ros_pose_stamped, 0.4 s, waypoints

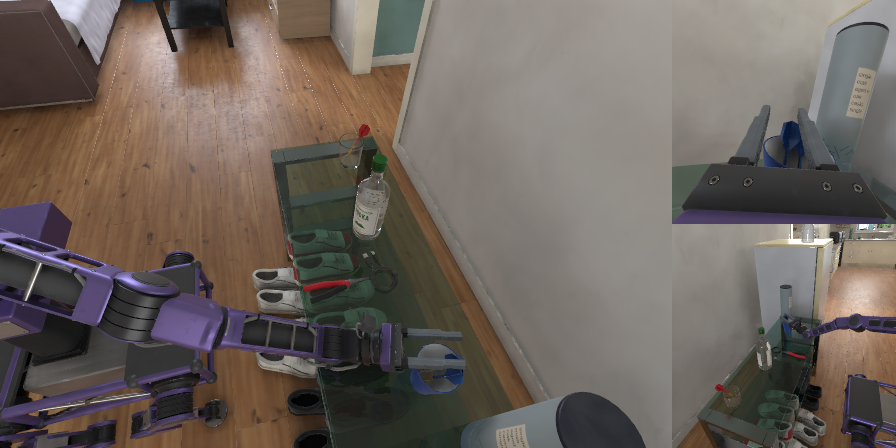R 835 -331 154, 89 -36 30, -40 -91 9, 40. Camera 554 -433 753, 19 57 -80, 97 -25 4
pose: {position: {x: 0.8351, y: -0.3312, z: 0.1541}, orientation: {x: 0.586, y: -0.083, z: 0.783, w: 0.192}}
gripper: {position: 0.0402}

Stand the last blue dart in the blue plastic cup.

pose: {position: {x: 0.8249, y: -0.3273, z: 0.1589}, orientation: {x: 0.586, y: -0.084, z: 0.783, w: 0.192}}
gripper: {position: 0.0441}
